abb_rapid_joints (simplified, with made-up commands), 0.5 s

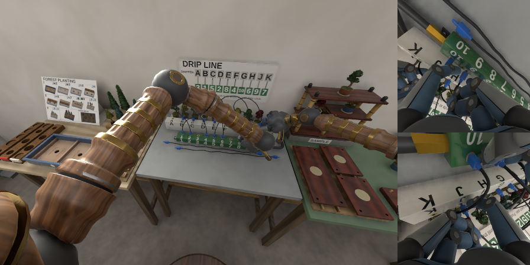R joints 54 86 -104 88 96 -30 -18, 884 -252 92, 54 48 -69, 46 52 72, 0, tips 0 33 125, 22 0 178, 0 -27 67, -22 0 179. L joints -5 100 -125 90 50 -66 112, 783 -179 61, 72 1 -69, -69 6 -72, 0, tips 0 -33 125, 22 0 179, 0 27 67, -22 0 179. Torso joints 231. Base. Camera 120 9 701, 72 12 -68, 16 -99 0
T_ROB_R: MoveAbsJ [54.4,86.5,-103.5,88.4,95.9,-30.4,-17.8], v10, fine, tool0;
T_ROB_R: g_MoveTo 0.0;
T_ROB_R: Set_thumb [0.0,32.6,125.4];
T_ROB_R: Set_index [22.0,0.3,178.4];
T_ROB_R: Set_middle [-0.1,-26.6,67.3];
T_ROB_R: Set_ring [-22.4,0.2,178.6];
T_ROB_L: MoveAbsJ [-5.4,100.4,-125.2,89.7,50.1,-66.0,112.1], v10, fine, tool0;
T_ROB_L: g_MoveTo 0.0;
T_ROB_L: Set_thumb [0.0,-32.6,124.6];
T_ROB_L: Set_index [22.5,-0.2,178.8];
T_ROB_L: Set_middle [-0.1,26.6,67.3];
T_ROB_L: Set_ring [-22.4,0.0,178.6];
Set_torso [231.0];
Set_base [0.0,0.0,0.0];

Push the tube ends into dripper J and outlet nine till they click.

T_ROB_R: MoveAbsJ [53.5,87.5,-101.3,86.3,102.3,-34.9,-20.3], v40, fine, tool0;
T_ROB_R: Set_thumb [0.0,33.8,120.1];
T_ROB_R: Set_index [22.1,0.3,178.4];
T_ROB_R: Set_middle [0.9,8.4,26.2];
T_ROB_R: Set_ring [-23.1,0.4,178.6];
T_ROB_L: MoveAbsJ [-3.8,102.1,-123.9,90.1,52.3,-63.5,111.2], v40, fine, tool0;
T_ROB_L: g_MoveTo 0.2;
T_ROB_L: Set_thumb [0.0,-34.6,121.5];
T_ROB_L: Set_index [22.3,-0.1,178.8];
T_ROB_L: Set_middle [1.0,-8.2,26.2];
T_ROB_L: Set_ring [-22.3,-0.1,178.6];
Set_torso [228.8];
Set_base [0.1,-0.1,0.0];
